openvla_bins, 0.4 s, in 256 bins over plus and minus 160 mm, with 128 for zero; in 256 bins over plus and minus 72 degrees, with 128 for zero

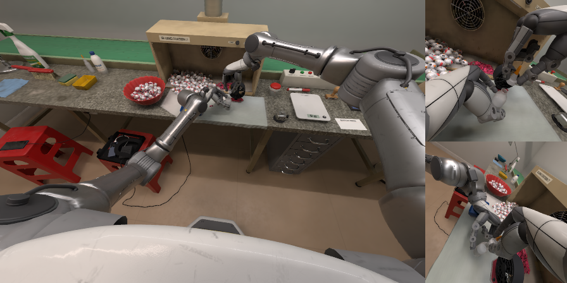R 86 -258 702, -1 59 81, -92 -32 22, 6, tips 16 36 134, 16 67 136, 7 49 67, -12 47 60. L 79 -215 763, 86 33 40, -5 81 -58, 28, tips 14 -20 134, 16 -81 136, 7 -47 80, -11 -44 72. Camera 1294, 0 -58 -81

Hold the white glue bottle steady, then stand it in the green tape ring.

128 128 128 128 128 128 0 128 128 128 128 128 128 128 128 128 128 128 128 128 128 128 128 128 128 36 129 123 128 128 135 128 128 128 128 128 128 128
